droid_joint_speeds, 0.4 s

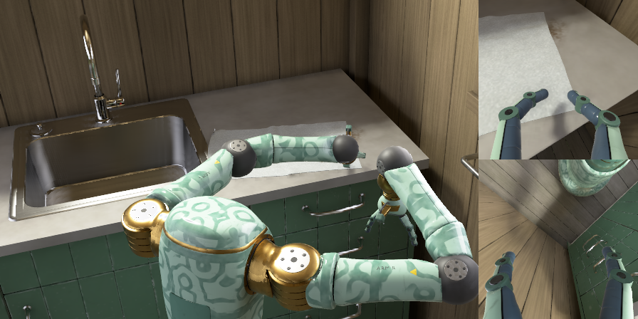R joints 110 76 -74 125 110 -111 -37, 302 -258 986, 0 0 -100, 0 100 0, 83, tips 0 -50 96, 0 49 97. L joints 106 -6 -104 51 -128 71 -7, 621 -39 945, 78 22 -59, 26 -96 -1, 18, tips 0 14 96, 0 -15 97. Torso joints 272. Camera -764 -604 1856, 71 47 -52, 51 -86 -7

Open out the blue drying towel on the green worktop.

[0.00, 0.00, 0.00, 0.00, 0.00, 0.00, 0.00, 0.00, 0.000, 0.000, 0.000, 0.000, 0.000, 0.000, -0.14, -0.24, -0.03, -0.38, -0.02, -0.12, -0.06, 0.78, 0.000, 0.000, 0.000, 0.000, 0.000, 0.000, 0.000]
